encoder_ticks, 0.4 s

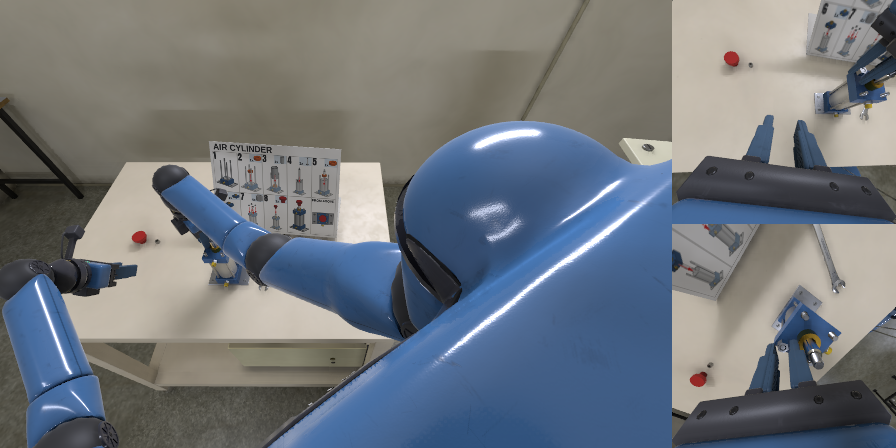R joints -3 45 52 0 -97 -84, 682 -182 170, 0 0 -100, -100 5 0, 18. L joints -10 40 60 26 -77 132, 723 9 207, 31 -48 -82, -84 -54 0, 30. Torso joints 843. Base. Head -48 52. Camera 81 -56 877, 41 -46 -79, -74 -67 0
2012,2562,2637,2050,944,1094,18,1936,2507,2733,2340,1175,3551,30,843,0,0,2048,1501,2640

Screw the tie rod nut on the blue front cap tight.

2013,2562,2635,2050,945,1094,0,1936,2507,2733,2340,1175,3551,30,843,0,0,2048,1502,2640
